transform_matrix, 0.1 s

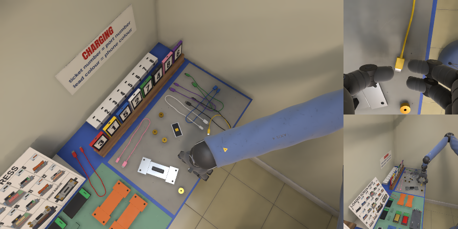R 297 -725 863, 0 1 -100, -67 74 1, 20, tips 0 -22 159, 15 20 160, -15 20 160. Base. Camera 427 -610 1880, -8 -35 -94, -98 19 1
matrix: -0.744 -0.668 -0.002 0.297 -0.668 0.744 0.007 -0.725 -0.003 0.006 -1.000 0.863; gripper: 0.020; thumb: 0.000 -0.022 0.159; index: 0.015 0.020 0.160; middle: -0.015 0.020 0.160
base: 0.000 0.000 0.000

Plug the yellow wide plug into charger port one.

matrix: -0.756 -0.655 -0.004 0.290 -0.655 0.756 0.000 -0.733 0.003 0.002 -1.000 0.840; index: 0.015 0.019 0.159
